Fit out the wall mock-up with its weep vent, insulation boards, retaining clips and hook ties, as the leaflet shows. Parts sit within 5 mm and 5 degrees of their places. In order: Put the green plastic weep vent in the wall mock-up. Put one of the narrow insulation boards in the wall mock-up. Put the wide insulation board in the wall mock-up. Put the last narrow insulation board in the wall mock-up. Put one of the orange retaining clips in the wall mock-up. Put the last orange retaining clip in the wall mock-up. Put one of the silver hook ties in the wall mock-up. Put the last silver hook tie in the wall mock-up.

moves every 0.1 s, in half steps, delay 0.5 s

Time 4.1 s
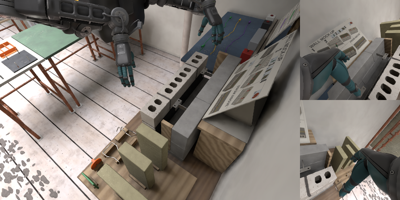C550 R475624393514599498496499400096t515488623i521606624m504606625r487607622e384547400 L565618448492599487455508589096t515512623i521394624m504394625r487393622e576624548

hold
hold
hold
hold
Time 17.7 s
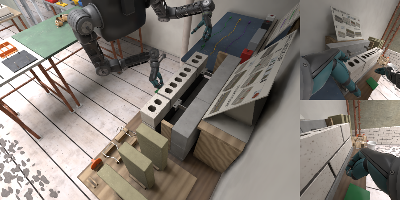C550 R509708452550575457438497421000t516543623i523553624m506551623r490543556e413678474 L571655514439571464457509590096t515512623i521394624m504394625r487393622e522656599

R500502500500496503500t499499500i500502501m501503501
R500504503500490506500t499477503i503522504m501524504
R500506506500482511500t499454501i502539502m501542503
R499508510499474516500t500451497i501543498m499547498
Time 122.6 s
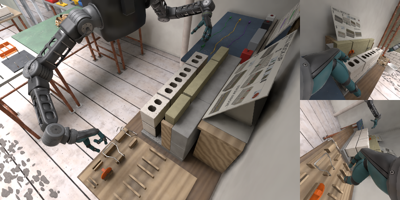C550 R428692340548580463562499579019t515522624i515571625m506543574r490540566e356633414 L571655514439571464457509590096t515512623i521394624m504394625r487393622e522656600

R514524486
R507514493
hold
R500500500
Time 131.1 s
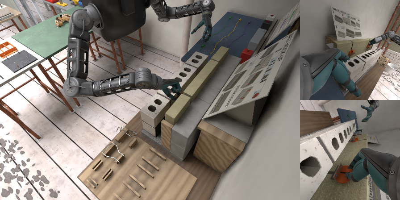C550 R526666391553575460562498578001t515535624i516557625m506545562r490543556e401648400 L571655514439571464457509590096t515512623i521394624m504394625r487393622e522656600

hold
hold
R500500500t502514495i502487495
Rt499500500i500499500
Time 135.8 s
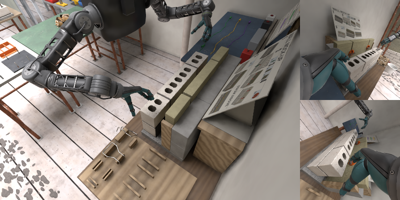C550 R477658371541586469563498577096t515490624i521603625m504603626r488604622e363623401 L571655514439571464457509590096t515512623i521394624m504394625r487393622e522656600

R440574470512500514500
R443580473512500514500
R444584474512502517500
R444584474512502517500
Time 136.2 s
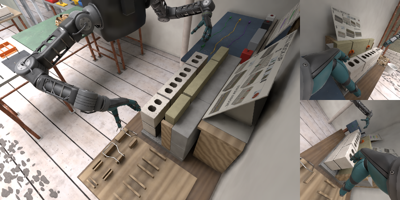C550 R463664363534591475563498577096t515490624i521603625m504603626r488604622e360619402 L571655514439571464457509590096t515512623i521394624m504394625r487393622e522656600

R443586476512500514500
R444586477512500514500
R452582478509500514500
R461578482507500513500
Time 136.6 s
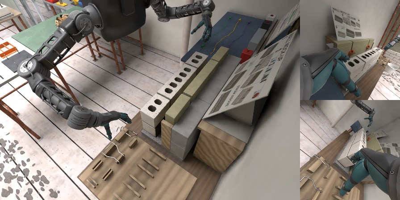C550 R450680356525595483564498577096t515490624i521603625m504603626r488604622e361622403 L571655514439571464457509590096t515512623i521394624m504394625r487393622e522656600

R473572488506502508500
R484566493503502506500
R494550497
R499530499
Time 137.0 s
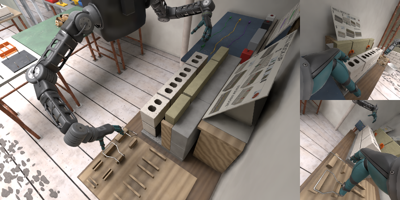C550 R438698352514599491564497576096t515490624i521603625m504603626r488604622e365630403 L571655514439571464457509590096t515512623i521394624m504394625r487393622e522656600

R500512500
R499504499
hold
hold
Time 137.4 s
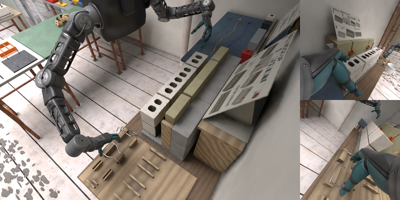C550 R433713350509599495565498576096t515490624i521603625m504603626r488604622e372637403 L571655514439571464457509590096t515512623i521394624m504394625r487393622e522656600

R503512500501500501500
R504526499504500501500t500502501i500499501m500501500r500498500
R507534498t500507502i500497501m500499500
R506534497t500502500i500498500m500498499
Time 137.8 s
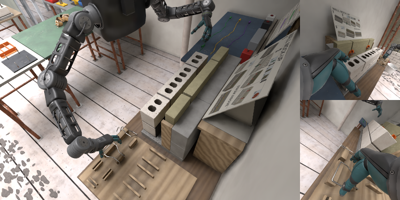C550 R433715349509599494565498576096t515490624i521603625m504603626r488604622e374639403 L571655514439571464457509590096t515512623i521394624m504394625r487393622e522656600

R501528499t500506502i500498501m500499500
R501518499t500513502i500494501m500497500
R501510499t500497499i500503499m500499500
R500504500
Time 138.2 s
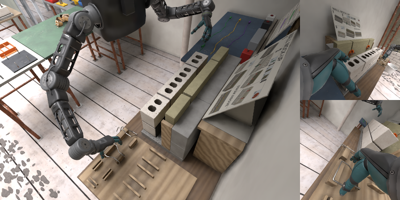C550 R433720349509600496565497576095t515493625i521601626m504603626r488602622e378641403 L571655514439571464457509590096t515512623i521394624m504394625r487393622e522656600

Rt500490498m500501500
Rt500496499
Rt500505500i500496500m500495500r500496500
Rm500495500
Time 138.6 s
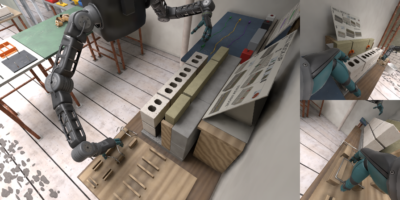C550 R434724349508600496565497576083t515501626i521597627m504600625r488602622e381643402 L571655514439571464457509590096t515512623i521394624m504394625r487393622e522656600

Rt500505500i500496500m500495500r500496500
Rt500504500i500496500m500496500r500496500
Rr500496500
Rt500504500i500499500m500499500r500497500
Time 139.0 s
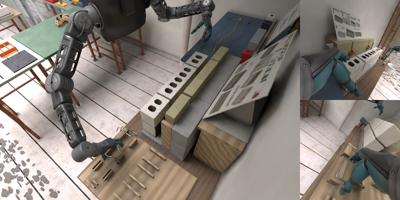C550 R434724349508600496565497576094t515492624i521601626m504601625r488602622e380643403 L571655514439571464457509590096t515512623i521394624m504394625r487393622e522656600

Rt500509501i500497500m500498500r500494500
Rt500515501i500493501m500496500
Rt501518500i500490501m500495500
Rt501515500i500489501m500496500
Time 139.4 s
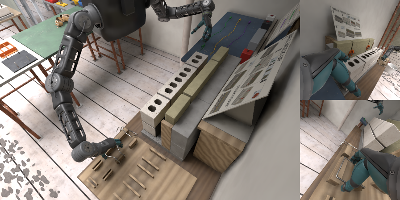C550 R434724349508600496565497576079t515500624i521594626m504594625r488595622e380643403 L571655514439571464457509590096t515512623i521394624m504394625r487393622e522656600

Rt501515500i499487501m500495500r500498500
hold
hold
R500482500
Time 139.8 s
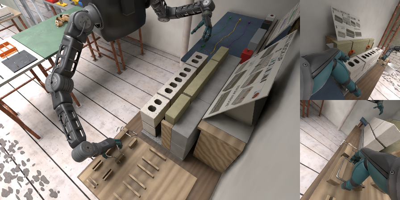C550 R434724349508600496565497576073t515505625i521595626m504592625r488590622e380643403 L571655514439571464457509590096t515512623i521394624m504394625r487393622e522656600

R500464500
R501440501
R506424506e463464495
R516414512499500499500e457458495
R524412521497500497500e458456498
R534410531496500496500
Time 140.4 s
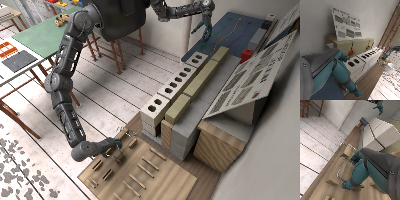C550 R434722349508600496565497576072t515505625i521594626m504591625r488588622e380643403 L571655514439571464457509590096t515512623i521394624m504394625r487393622e522656600

R540408536497500494500
R545408537497500494500
R545408537494500494500
R546410539494500494500
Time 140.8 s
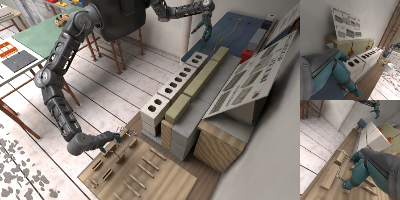C550 R436706351509599495565498576072t515505625i521594626m504591626r488588622e372636402 L571655514439571464457509590096t515512623i521394624m504394625r487393622e522656600

R547412540496500493500
R549420544497500494500
R552430550499500496500
R558444556
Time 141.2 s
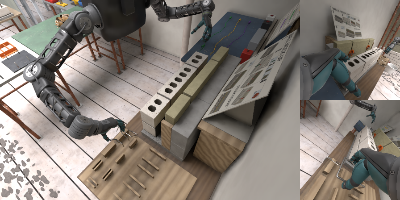C550 R445687358512599492565499576072t515505625i521594626m504591626r488588622e364627402 L571655514439571464457509590096t515512623i521394624m504394625r487393622e522656600

R560456561500500497500
R565470568
R566480575
R571488579
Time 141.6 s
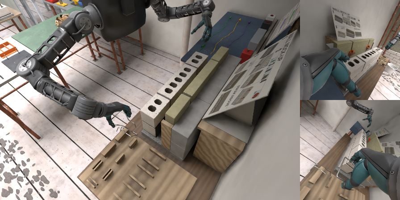C550 R455669367515598488565499576072t515505625i521594626m504591626r488588622e361620402 L571655514439571464457509590096t515512623i521394624m504394625r487393622e522656600

R572494581501498501500
R574498582
R572498584503500500500
R572498584
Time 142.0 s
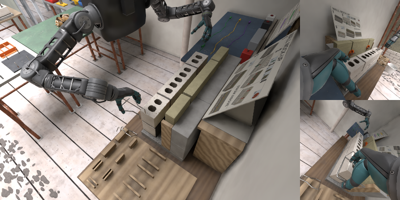C550 R468661380516598487565499576072t515505625i521594626m504591626r488588622e365623400 L571655514439571464457509590096t515512623i521394624m504394625r487393622e522656600

R571498582501500501500
R574496582
R574496582503500500500
R572496584
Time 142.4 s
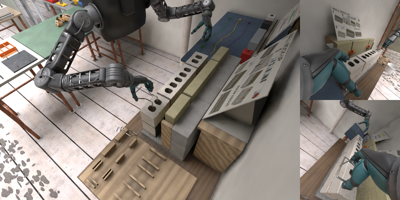C550 R485659400515598489565499576072t515505625i521594626m504591626r488588622e380634397 L571655514439571464457509590096t515512623i521394624m504394625r487393622e522656600

R571498582503500500500
R572496584
R572496584501500501500
R572496584501500501500
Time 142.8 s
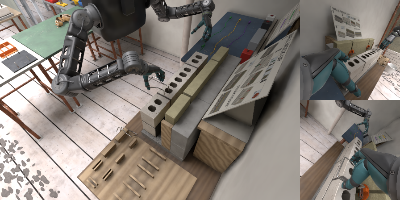C550 R498659415514598489565499576072t515505625i521594626m504591626r488588622e392640396 L571655514439571464457509590096t515512623i521394624m504394625r487393622e522656600

R572498581503500500500
R572498581503498500500
R571498582
R571498579503500500500
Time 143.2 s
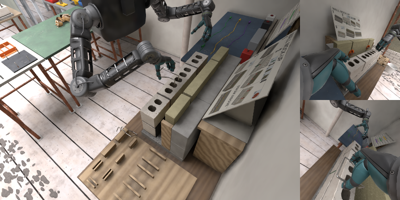C550 R514658433514599491565498576072t515505625i521594626m504591626r488588622e412646398 L571655514439571464457509590096t515512623i521394624m504394625r487393622e522656600

R571500571
R569506553
R566514533500500500500
R560520510
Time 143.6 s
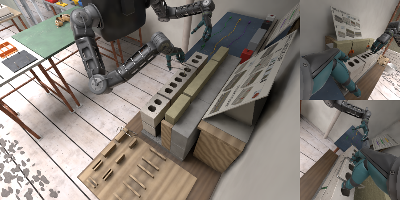C550 R529658450512599492564498577072t515505625i521594626m504591626r488588622e432648403 L571655514439571464457508590096t515512623i521394624m504394625r487393622e522656600

R554524496t500515499
R539518491
R525512494
hold
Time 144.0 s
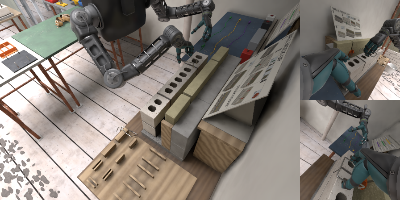C550 R545659464512599493564498576072t515505625i521594626m504591626r488588622e451646412 L571655514439571464457509590096t515512623i521394624m504394625r487393622e522656600

R504502499
hold
hold
hold
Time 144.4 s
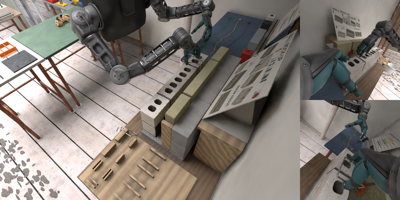C550 R553663463511599493564498576072t515505625i521594626m504591626r488588622e456645415 L571655514439571464457509590096t515512623i521394624m504394625r487393622e522656600

R501502499503500500500
R507506496504500501500
R510508496504502501500
R510506496503502503500
R510506496504500504500
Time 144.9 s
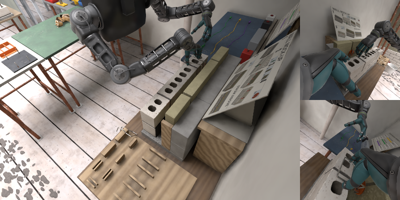C550 R555664463512599493565497576072t515506624i521594626m504591626r488588622e456645416 L571655514439571464457509590096t515512623i521394624m504394625r487393622e522656600

R508506497504500501500
R504508499
R500510500500500500500
R500512500
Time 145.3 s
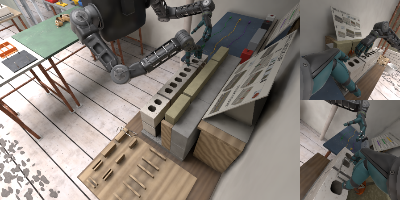C550 R556665462511599496565496576072t515506624i521594626m504591626r488588622e457645417 L571655514439571464457509590096t515512623i521394624m504394625r487393622e522656600

R500512500
R500512500
R500512500501500501500
R500512500
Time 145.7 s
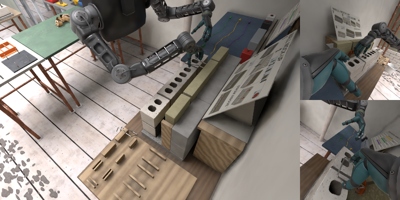C550 R557667462510600498565495576072t515506624i521594626m504591626r488588622e457645417 L571655514439571464457509590096t515512623i521394624m504394625r487393622e522656600

R500510500501500501500
R500512500503500503500
R500512500
R500510500501500501500
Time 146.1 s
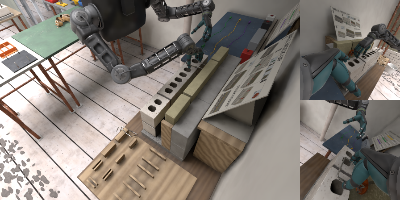C550 R557669462509600498565495576072t515506624i521594626m504591626r488588622e457646418 L571655514439571464457509590096t515512623i521394624m504394625r487393622e522656600

R500510500500500503500
hold
R500500500500500500500
hold
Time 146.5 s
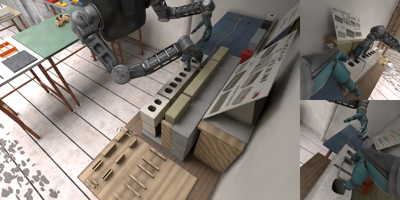C550 R557671462508600499565495576072t515506624i521594626m504591626r488588622e457647418 L571655514439571464457509590096t515512623i521394624m504394625r487393622e522656600

hold
hold
hold
hold
